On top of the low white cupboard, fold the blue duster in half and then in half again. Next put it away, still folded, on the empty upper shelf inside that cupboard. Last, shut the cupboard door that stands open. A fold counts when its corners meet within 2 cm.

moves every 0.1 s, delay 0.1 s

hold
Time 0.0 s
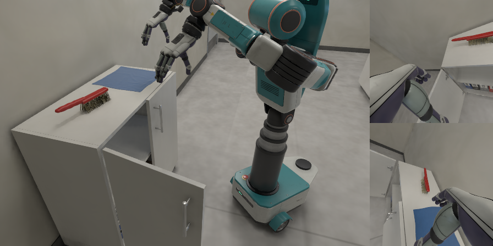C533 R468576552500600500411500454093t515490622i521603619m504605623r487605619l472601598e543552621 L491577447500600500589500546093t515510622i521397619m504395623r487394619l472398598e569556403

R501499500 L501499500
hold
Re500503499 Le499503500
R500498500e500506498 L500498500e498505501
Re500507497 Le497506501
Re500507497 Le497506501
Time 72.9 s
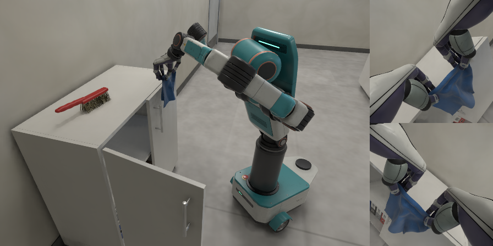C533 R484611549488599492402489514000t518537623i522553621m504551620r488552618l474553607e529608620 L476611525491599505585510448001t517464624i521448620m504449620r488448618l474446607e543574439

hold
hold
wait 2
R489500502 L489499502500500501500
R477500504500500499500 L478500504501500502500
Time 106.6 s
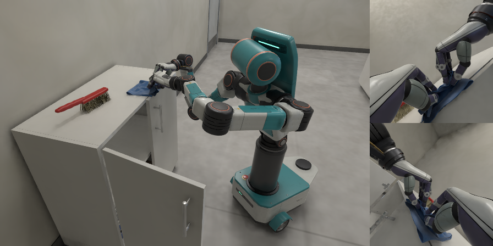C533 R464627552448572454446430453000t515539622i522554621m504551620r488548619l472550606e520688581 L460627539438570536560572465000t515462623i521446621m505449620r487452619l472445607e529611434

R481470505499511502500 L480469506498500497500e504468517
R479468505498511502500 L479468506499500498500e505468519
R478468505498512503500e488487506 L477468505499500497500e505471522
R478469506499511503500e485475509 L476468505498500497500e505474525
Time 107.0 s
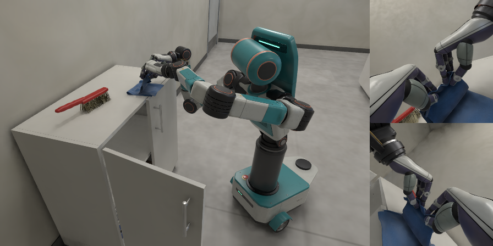C533 R456614554439570462440428464000t515539622i522554621m504551620r488548619l472550606e513678586 L452614541441573534563568463000t515462623i521446621m505449620r487452619l472445607e531598441

R479470506500509502500 L477468506498500498500e505478529
R478474505499507502500 L478474506499499498500e504486528
R481476505499505502500 L481475505e501495525
R486483504500504501500 L486482504
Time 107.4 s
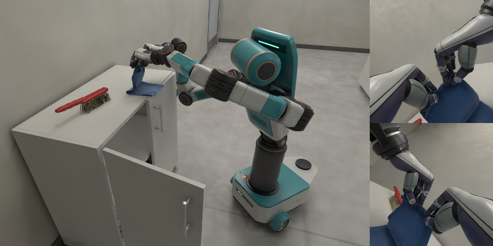C533 R445602557433567470438426473000t515539622i522554621m504551620r488548619l472550606e507666590 L441601544444577532567564462000t515462623i521446621m505449620r487452619l472445607e533588453

R490492502 L490492502
R496500501 L496500501
R502506500 L501506500
R505512498500499500500 L504512499
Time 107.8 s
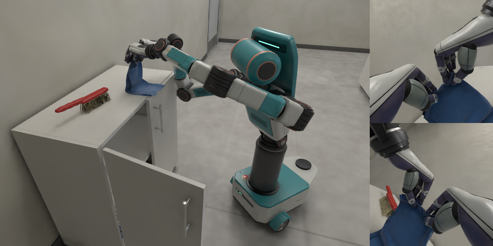C533 R441597558431567472438426475000t515539622i522554621m504551620r488548619l472550606e505662591 L437597545444577532567564462000t515462623i521446621m505449620r487452619l472445607e533589459

R506514499500498500500 L505513498e496508490
R505510500 L505509499
L502505501
hold
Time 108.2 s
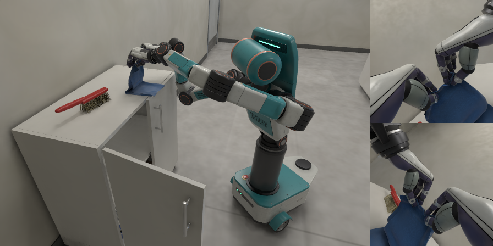C533 R443603558432567471438426474000t515539622i522554621m504551620r488548619l472550606e507667589 L438602544444576532567564462000t515462623i521446621m505449620r487452619l472445607e532592456

hold
L501499499
hold
hold
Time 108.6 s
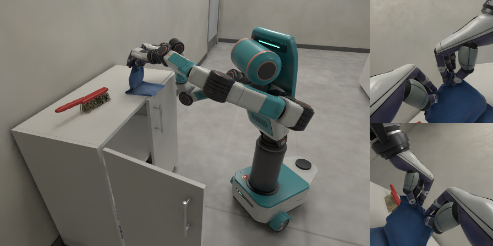C533 R443603558432567471438426474000t515539622i522554621m504551620r488548619l472550606e507667589 L438602545444577532566564462000t515462623i521446621m505449620r487452619l472445607e532592456

hold
hold
R496492500499503501500 L496492499503504505500
R492484500499506502500 L492485499506507510500
R491480500500506502500 L491482498507505512500
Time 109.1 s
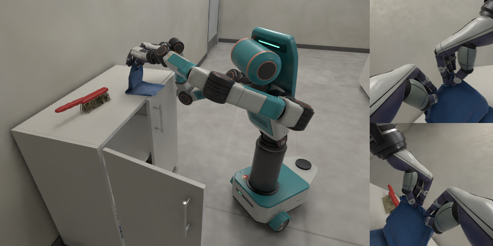C533 R441601558430566473438425477000t515539622i522554621m504551620r488548619l472550606e507666590 L437600545442572536561569462000t515462623i521446621m505449620r487452619l472445607e531593455

R492478501499505502500 L493479500507502512500e494514499
R493478501499503502500 L494479501507501510500e497509501
R494480500500502501500 L494481501506500508500e498504505
R495486501 L495487500504500505500e499502504
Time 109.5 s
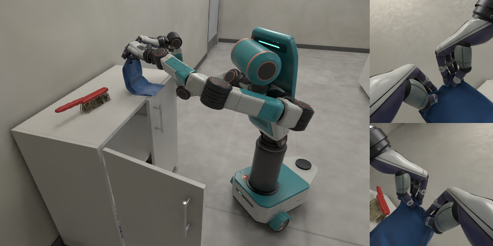C533 R437591558427564477438424481000t515539622i522554621m504551620r488548619l472550606e504658592 L433591545433558545548581467000t515462623i521446621m505449620r487452619l472445607e530598454

R496492501 L497493500502500503500e499502503
R496505500 L497505500
R498514500 L497514501
R501517500 L500517501
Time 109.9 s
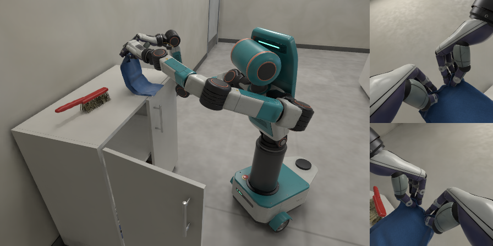C533 R435591559427565477438424482000t515539622i522554621m504551620r488548619l472550606e502655593 L431590545430554547545584470000t515462623i521446621m505449620r487452619l472445607e529599455

R502516500 L502516500499500499500
R502510500 L502510499
R501502500
L501499500
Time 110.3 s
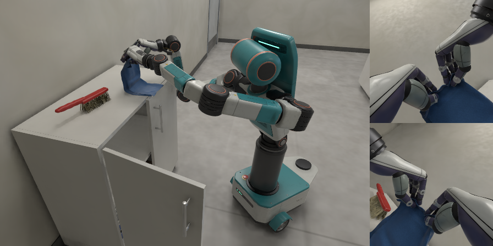C533 R436596559427564477438423482000t515539622i522554621m504551620r488548619l472550606e505662591 L432596545431555546546583469000t515462623i521446621m505449620r487452619l472445607e528604453

hold
hold
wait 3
R501506500 L500506500500500499500
R501513500 L501513500499500498500
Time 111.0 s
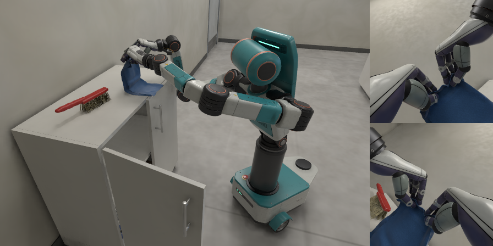C533 R436597559427564477438423482000t515539622i522554621m504551620r488548619l472550606e505662591 L432596545431556546546583469000t515462623i521446621m505449620r487452619l472445607e528604453

R502516499 L502516500498500497500
R505514499 L504514499498500497500
R508513499500499500500 L507512498497500496500
R509513498500497500500 L509512498496500495500
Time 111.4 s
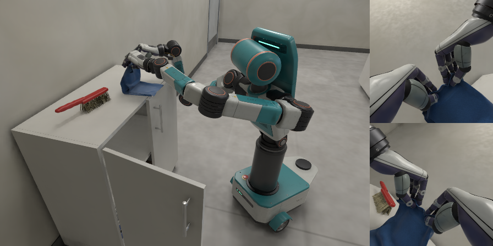C533 R437603558427564477439423481000t515539622i522554621m504551620r488548619l472550606e507668589 L433603545434560545550580467000t515462623i521446621m505449620r487452619l472445607e527606452

R506507499 L507506499498500496500e504487496
R503502500500499500500 Le502491500
R501500500
hold
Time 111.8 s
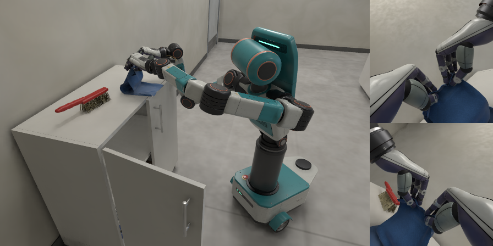C533 R439606558427564475439423480000t515539622i522554621m504551620r488548619l472550606e510672588 L435606544436564543553577465000t515462623i521446621m505449620r487452619l472445607e528602450

hold
hold
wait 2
R508506498501497499500 L508506498498501499500
R516513496501494498500 L516513496497502497500
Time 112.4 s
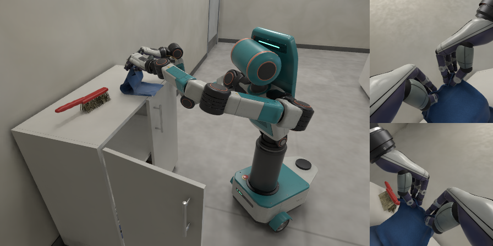C533 R439606558427564475439423480000t515539622i522554621m504551620r488548619l472550606e510672588 L435606544436564543553577465000t515462623i521446621m505449620r487452619l472445607e528602450

R521516495501491498500 L520516495498502496500
R523518495501489498500 L522518495498503496500
R524519496501489498500e511517493 L524519494498503498500
R524518495501489498500 L524520493499502499500
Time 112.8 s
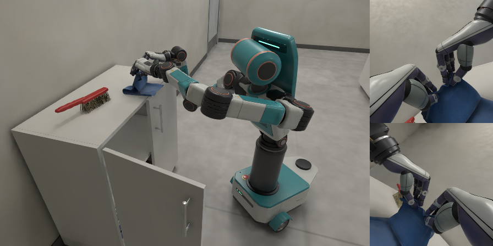C533 R448614555433567467440425471000t515539622i522554621m504551620r488548619l472550606e514678587 L443613542441569543556573460000t515462623i521446621m505449620r487452619l472445607e529603443

R523518495501488497500 L524520494500502500500
R522518496501488497500 L523519495500503500500
R520517496501489498500 L520518495500503500500
R517516496502491498500 L518517495500502500500
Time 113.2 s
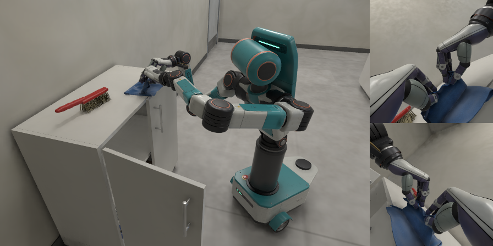C533 R458622553442569457444428460000t515539622i522554621m504551620r488548619l472550606e520685584 L454622539443569544554572458000t515462623i521446621m505449620r487452619l472445607e530611433

R514513497502492498500 L515514496500502499500
R511510497501493498500 L511511496500502499500
R508508497501496499500 L509509498500502500500e502504494
R506506498 L506506498e501502497
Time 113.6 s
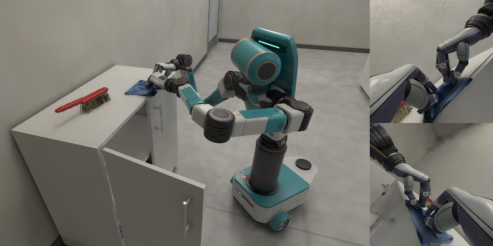C533 R465628551449571452448430451000t515539622i522554621m504551620r488548619l472550606e524688583 L460629537444569546554572456000t515462623i521446621m505449620r487452619l472445607e530617428

L504502499
R501500500500500499500
hold
hold
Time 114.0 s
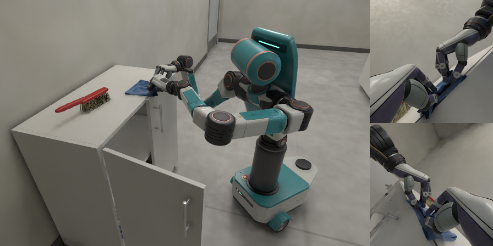C533 R466630551450572452448430451000t515539622i522554621m504551620r488548619l472550606e525689583 L462630537445569547553572456000t515462623i521446621m505449620r487452619l472445607e531618427

L499498501501499501500t500500499i500497501m499494503r500492500l500496501
L499497501502498503500t500503499i500493502m499489504r500488500l499493501
L500497498504496505500t500507499i500490502m499486503r500486501l500492501
L500496494505494507500t500506500i500494501m500493501r500493500l501494500
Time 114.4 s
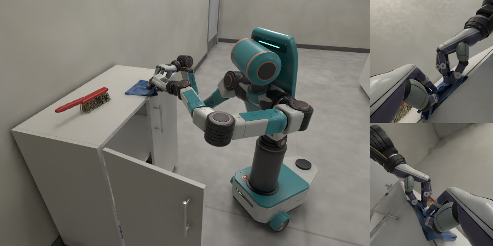C533 R466630551450572452448431451000t515539622i522554621m504551620r488548619l472550606e525689583 L462630537443567547552574458004t515462622i521443622m504444622r487445620l472441608e531620427

L501498491505493507500r500496500l501496500
L501499490504493506500m500501499
L501501490504493506500
L500500490504493506500
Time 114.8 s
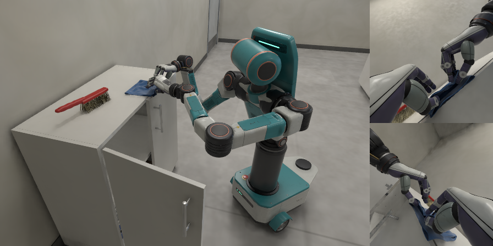C533 R466630551450572452448431451000t515539622i522554621m504551620r488548619l472550606e525689583 L461629533432558545548581468016t515468622i521437623m504437623r487437620l472435608e531631426

L500500492502494503500
L500500495500495501500
hold
L501500500
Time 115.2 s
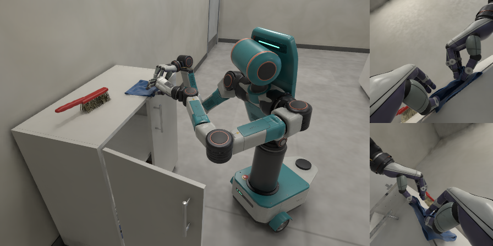C533 R466630551450572452448431451000t515539622i522554621m504551620r488548619l472550606e525689583 L461629530425553540547585475016t515468622i521437623m504437623r487437620l472435608e532638426

hold
hold
Lt500493500i500504499m500504500r500504500l499504500
Lt501492500i500509498m500505499
Li500509498m500506499r500504500l499504500
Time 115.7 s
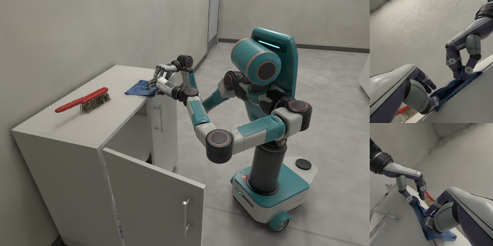C533 R466630551450572452448431451000t515539622i522554621m504551620r488548619l472550606e525689583 L461629530425553540547585475011t515465622i521439622m504439623r487439620l472437608e532638426

Li500508497m500506498r500505500l500503500
Li499507497m501506498l501503500
Lt500499500m501506498l501503500
hold
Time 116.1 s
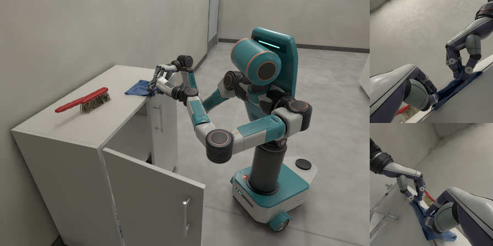C533 R466630551450572452448431451000t515539622i522554621m504551620r488548619l472550606e525689583 L461629530425553540547585475000t516462622i521448620m504446620r487444620l472441608e532638426

hold
hold
hold
R497493500499505501500 L496493501499500498500e498487501
